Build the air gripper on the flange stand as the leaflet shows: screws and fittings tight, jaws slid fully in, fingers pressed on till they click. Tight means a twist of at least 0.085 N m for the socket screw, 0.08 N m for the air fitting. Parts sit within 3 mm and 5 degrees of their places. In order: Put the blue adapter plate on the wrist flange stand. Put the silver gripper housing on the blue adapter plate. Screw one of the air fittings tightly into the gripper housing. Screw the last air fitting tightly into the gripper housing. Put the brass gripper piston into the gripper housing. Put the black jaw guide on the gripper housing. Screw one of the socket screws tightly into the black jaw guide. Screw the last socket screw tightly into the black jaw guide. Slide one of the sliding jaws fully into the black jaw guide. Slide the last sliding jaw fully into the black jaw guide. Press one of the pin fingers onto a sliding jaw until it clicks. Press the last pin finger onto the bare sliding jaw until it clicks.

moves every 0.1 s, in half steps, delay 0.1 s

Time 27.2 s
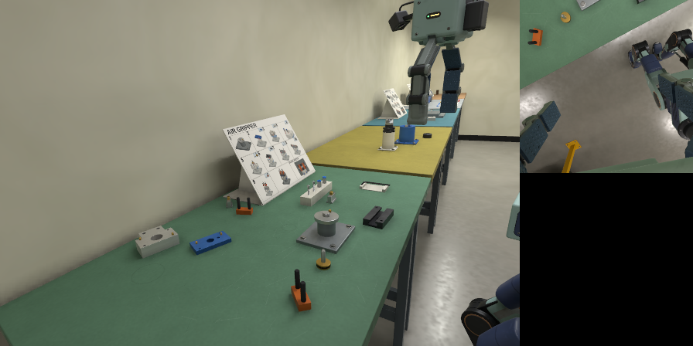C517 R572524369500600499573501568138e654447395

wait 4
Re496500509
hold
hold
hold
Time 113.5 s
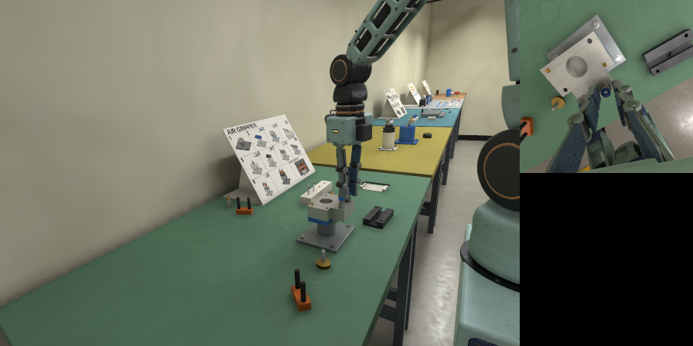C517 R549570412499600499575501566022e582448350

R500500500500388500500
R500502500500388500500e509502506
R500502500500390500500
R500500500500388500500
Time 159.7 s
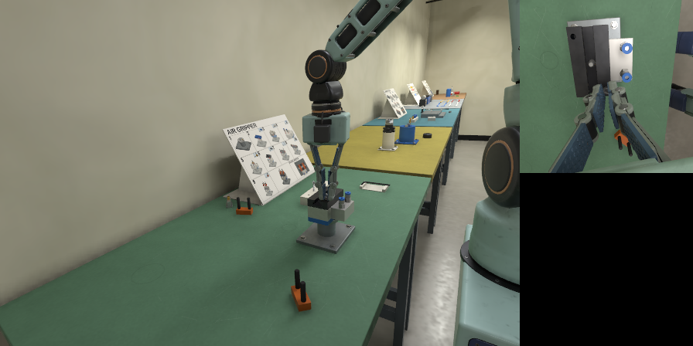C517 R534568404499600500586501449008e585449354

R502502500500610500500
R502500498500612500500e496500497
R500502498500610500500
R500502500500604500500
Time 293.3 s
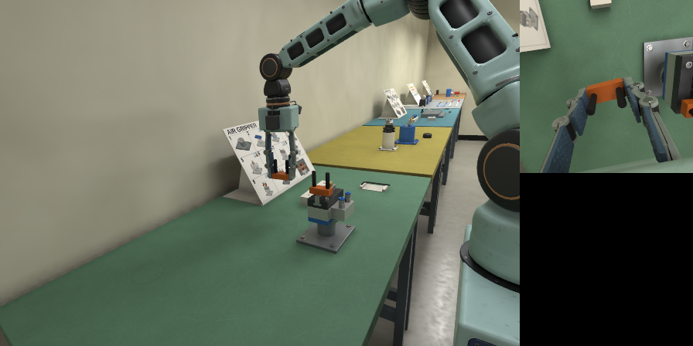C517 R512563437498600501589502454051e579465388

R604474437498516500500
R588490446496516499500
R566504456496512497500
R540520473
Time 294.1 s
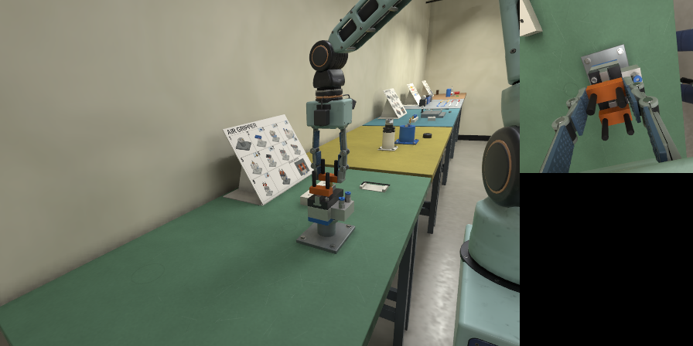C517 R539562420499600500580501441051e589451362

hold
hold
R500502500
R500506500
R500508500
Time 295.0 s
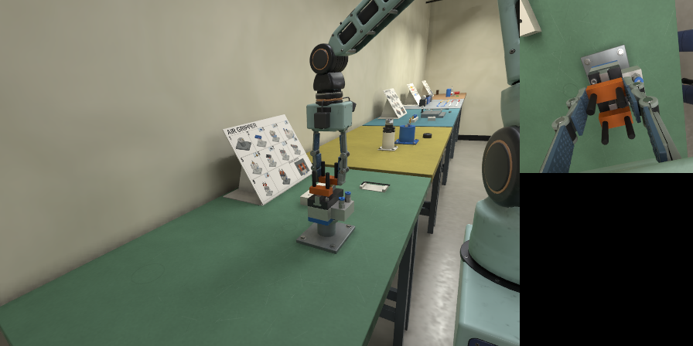C517 R539563420499600500580501441051e589451363

hold
hold
R498500500
R498494500
hold
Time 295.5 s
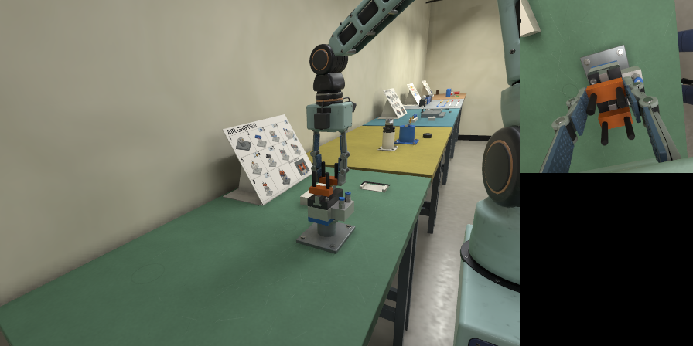C517 R539563420499600500580501441051e589451363

hold
hold
R500500500
R500504498
R500506498
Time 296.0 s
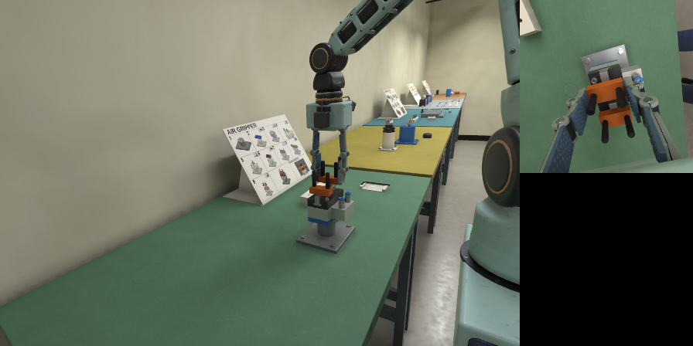C517 R539563420499600500580501441051e589451362

hold
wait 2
R500498498
R500494498
R500494500
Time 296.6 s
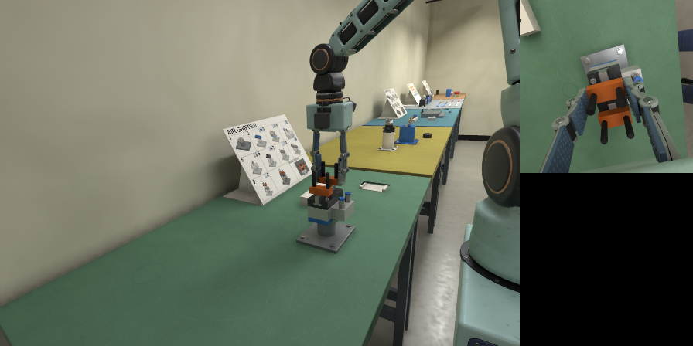C517 R539563419499600500580501441051e589451362

R502496502
hold
R502502500
R502506500
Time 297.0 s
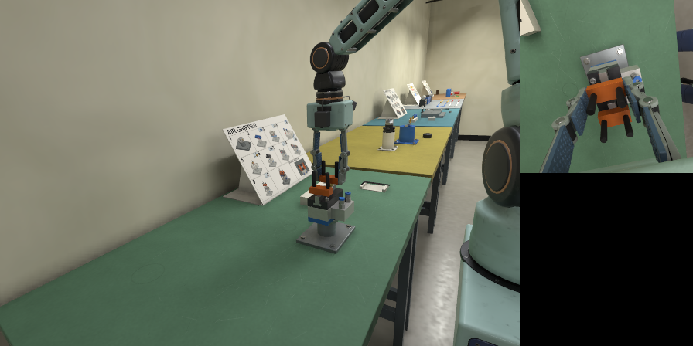C517 R539563419499600500580501441051e589451362

R500506500
R500504500
hold
hold
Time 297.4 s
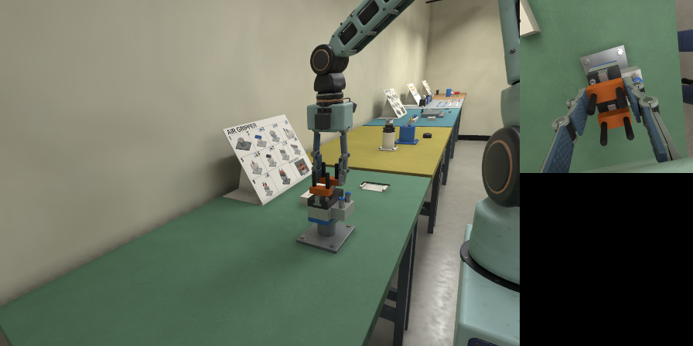C517 R539564420499600500580501441051e589451362

hold
R498510498
R498520498e505506515
R498516498e506506513
Re503502507
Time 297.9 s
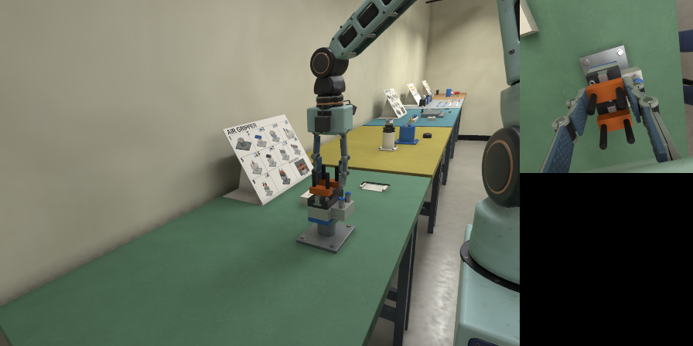C517 R539565419499600500580501441051e589451364

hold
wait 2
R498500498
R498496498
R498494498
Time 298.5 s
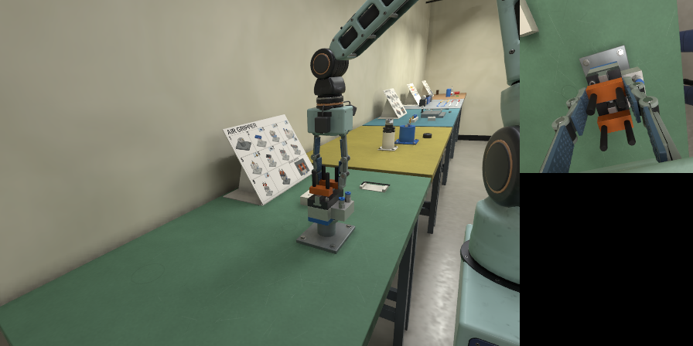C517 R539566420499600500580501440051e590451364

R498494498500500500500
hold
hold
hold
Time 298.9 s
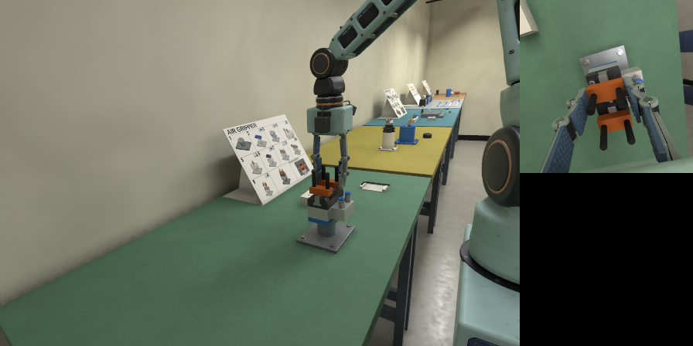C517 R539566419499600500580501440051e589451363

R498496500500500500515
R500496500500500500513
hold
hold
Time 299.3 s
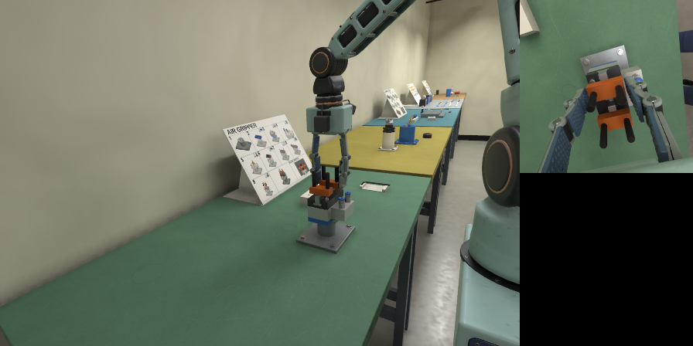C517 R539565419499600501580501441062e589451363

hold
hold
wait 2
R498480500
R498458500
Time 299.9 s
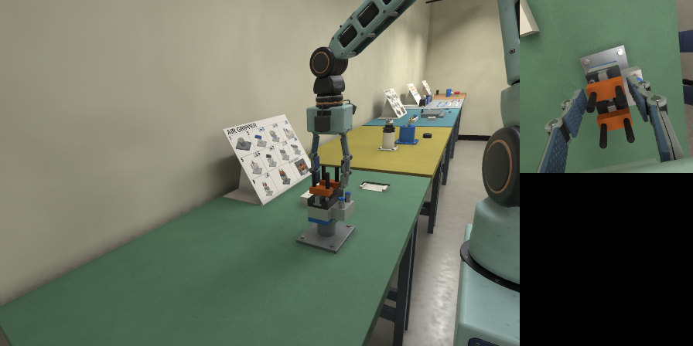C517 R539565419499600500580501440064e589451363

R500442498
R501434496
R501424496
R501418496498500500500
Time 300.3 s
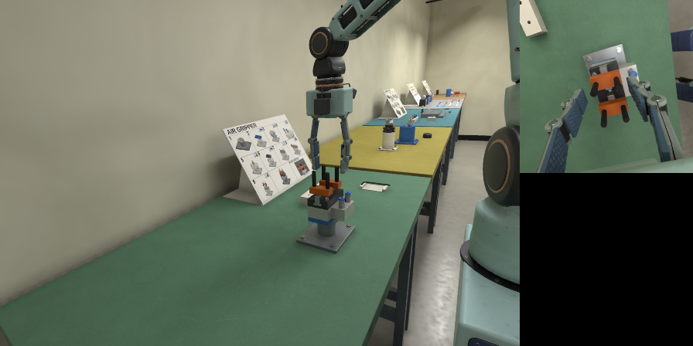C517 R539555419499600501580501441064e587449355

R500430498
R499452504
R499476504
hold
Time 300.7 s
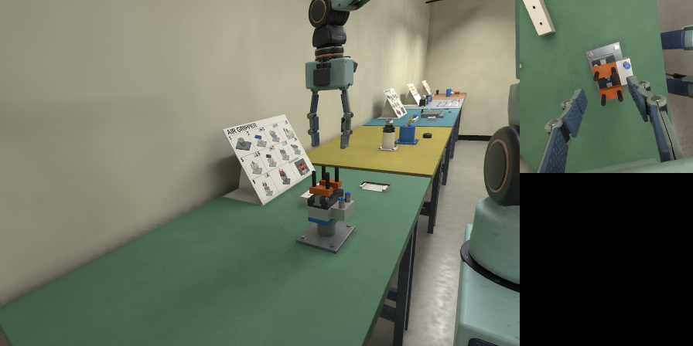C517 R539538419499600500580501440064e585447348

hold
hold
hold
hold
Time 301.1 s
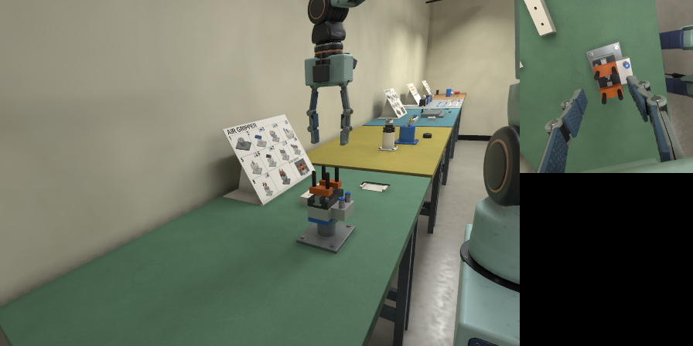C517 R539537419499600500580501440064e585447349

hold
hold
hold
hold
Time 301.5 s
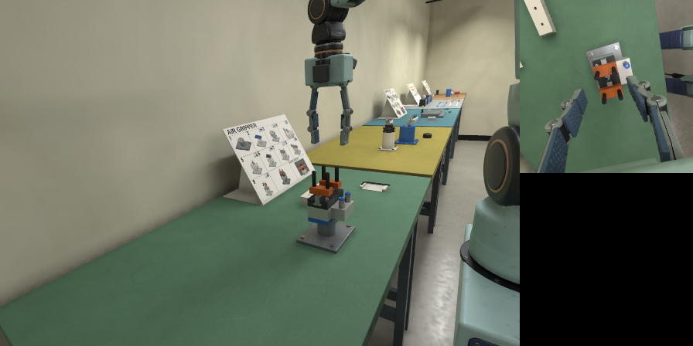C517 R539537419499600500580501440064e585447349

done
